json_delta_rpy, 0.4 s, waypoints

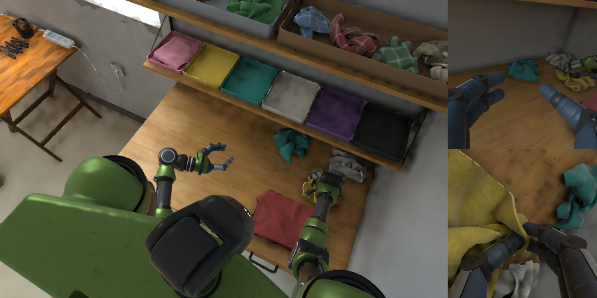R 696 -184 803, 59 37 -72, 37 67 64, 0, tips 0 -6 147, 12 9 147, -12 9 148. L 519 193 1000, 84 -48 -25, -50 -87 0, 42, tips 0 30 145, 12 -29 147, -12 -29 146. Base. Camera 4 -51 2017, 45 22 -86, 46 -89 1

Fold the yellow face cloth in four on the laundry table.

{"right": {"position": {"x": -23.0, "y": 4.3, "z": 31.7}, "rotation": {"roll": 2.3, "pitch": -3.8, "yaw": -1.3}, "thumb": {"thumb_x": 0.0, "thumb_y": 19.5, "thumb_z": -9.9}, "index": {"index_x": 0.0, "index_y": -14.1, "index_z": -6.0}, "middle": {"middle_x": 0.0, "middle_y": -14.1, "middle_z": -6.4}}, "left": {"position": {"x": 0.1, "y": -0.2, "z": 0.0}, "thumb": {"thumb_x": 0.0, "thumb_y": -0.4, "thumb_z": -0.1}, "index": {"index_x": 0.0, "index_y": -0.1, "index_z": -0.1}, "middle": {"middle_x": 0.0, "middle_y": -0.1, "middle_z": -0.1}}}
